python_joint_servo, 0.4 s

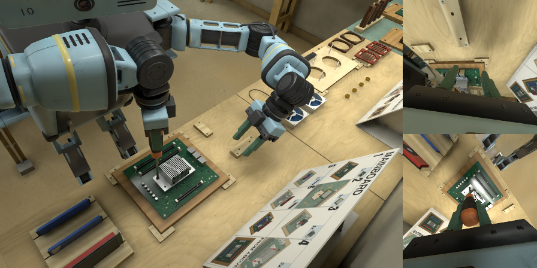R joints 160 15 -103 101 -53 82 17, 415 -9 207, 1 1 -100, -88 47 -1, 29. L joints 118 54 -79 95 119 -87 -69, 501 226 93, -19 -50 -85, 94 -35 0, 53. Torso joints 359. Base. Camera 779 -249 721, -45 49 -75, 66 74 8
right.servo_j([2.795, 0.259, -1.796, 1.754, -0.926, 1.430, 0.291])
right.gripper.move(0.029)
left.servo_j([2.051, 0.949, -1.386, 1.663, 2.080, -1.513, -1.198])
left.gripper.move(0.053)
torso.move(0.359)
base.move(0.000, 0.000, 0.000)

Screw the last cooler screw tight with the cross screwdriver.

right.servo_j([2.792, 0.254, -1.798, 1.754, -0.935, 1.437, 1.117])
right.gripper.move(0.000)
left.servo_j([2.051, 0.948, -1.386, 1.662, 2.080, -1.513, -1.199])
